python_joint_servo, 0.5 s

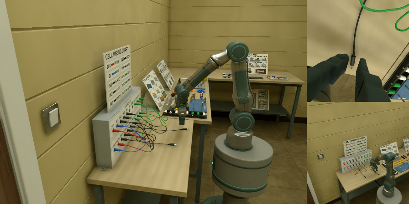R joints -12 5 131 -30 49 -166, 401 -19 83, 6 -38 -92, 32 -87 37, 19. Torso joints 28. Base. Camera 125 1365 716, 30 -89 -34, -95 -32 0
arm.servo_j([-0.206, 0.084, 2.291, -0.527, 0.859, -2.906])
arm.gripper.move(0.019)
torso.move(0.028)
base.move(0.000, 0.000, 0.000)

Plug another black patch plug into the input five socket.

arm.servo_j([-0.169, 0.102, 2.385, -0.630, 0.715, -2.920])
